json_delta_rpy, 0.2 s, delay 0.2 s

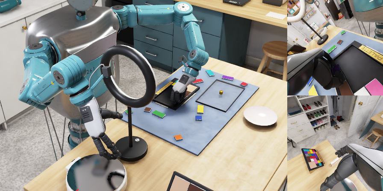R 631 -432 328, 25 61 -75, 50 -75 -44, 96, tips 15 -12 123, 21 106 124, 4 106 125. L 456 171 18, -8 0 -100, 0 100 0, 13, tips 18 -27 107, 18 -65 108, 6 -45 63. Base. Camera 1172 -1025 1010, -50 66 -57, 80 60 -1

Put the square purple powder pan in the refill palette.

{"left": {"grip": 0.17, "thumb": {"thumb_x": 0.0, "thumb_y": 1.1, "thumb_z": -0.1}, "index": {"index_x": -0.1, "index_y": -2.5, "index_z": -0.1}, "middle": {"middle_x": 0.0, "middle_y": 1.1, "middle_z": 3.0}}}
